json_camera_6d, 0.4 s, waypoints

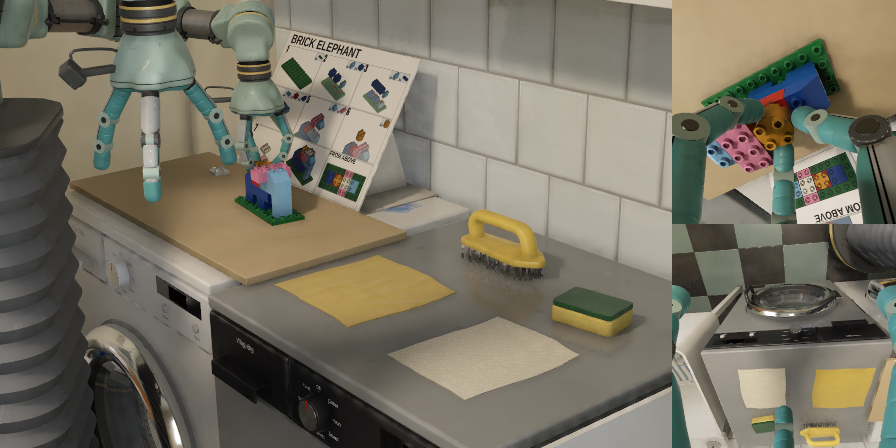R -192 -63 1228, 3 94 34, -4 -34 94, 142, tips 0 -82 147, 71 41 147, -71 41 147. L -135 -112 2004, 5 95 30, -51 -24 83, 29, tips 0 15 145, 23 -13 147, -23 -13 147. Base. Camera 664, -3 -94 -34
{"right": {"position": [-0.192, -0.063, 1.228], "rotation": [-0.999, 0.040, -0.029, -0.041, -0.335, 0.941], "gripper": 0.142, "thumb": [0.000, -0.082, 0.147], "index": [0.071, 0.041, 0.147], "middle": [-0.071, 0.041, 0.147]}, "left": {"position": [-0.135, -0.112, 2.004], "rotation": [-0.860, 0.192, -0.473, -0.509, -0.240, 0.827], "gripper": 0.029, "thumb": [0.000, 0.015, 0.145], "index": [0.023, -0.013, 0.147], "middle": [-0.023, -0.013, 0.147]}, "base": [0.000, 0.000, 0.000]}

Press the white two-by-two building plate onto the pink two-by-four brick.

{"right": {"position": [-0.193, -0.063, 1.228], "rotation": [-0.999, 0.041, -0.029, -0.041, -0.336, 0.941], "gripper": 0.142, "thumb": [0.000, -0.082, 0.147], "index": [0.071, 0.041, 0.147], "middle": [-0.071, 0.041, 0.147]}, "left": {"position": [-0.149, -0.150, 2.024], "rotation": [-0.864, 0.192, -0.466, -0.502, -0.250, 0.828], "gripper": 0.046, "thumb": [0.000, 0.028, 0.146], "index": [0.027, -0.015, 0.147], "middle": [-0.027, -0.016, 0.147]}, "base": [0.000, 0.000, 0.000]}
